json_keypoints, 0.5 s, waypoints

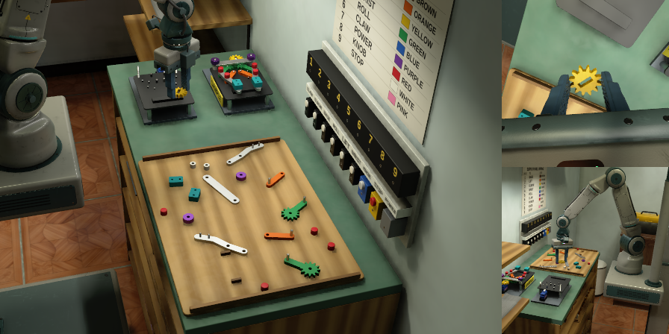R 436 110 128, 0 0 -100, 83 55 0, 39. Base. Camera 127 -1375 1038, 26 76 -60, 95 -30 3
{"arm": {"points": [435.3, 111.1, 248.4, 411.2, 94.2, 128.4, 460.1, 126.8, 128.4]}, "base": [0.0, 0.0, 0.000]}

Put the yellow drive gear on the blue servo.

{"arm": {"points": [440.1, 311.9, 252.0, 426.5, 292.2, 132.0, 454.0, 332.1, 132.1]}}
